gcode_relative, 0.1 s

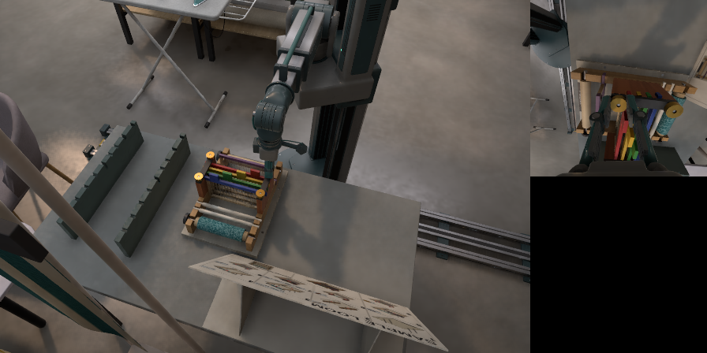R 326 499 176, 0 0 -100, 36 93 0, 24. Base. Camera 491 1188 1109, -13 -58 -81, -97 22 -1

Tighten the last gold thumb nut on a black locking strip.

G91 G1 X0.0 Y0.0 Z0.0 A0.0 B0.0 C0.0 S0.1
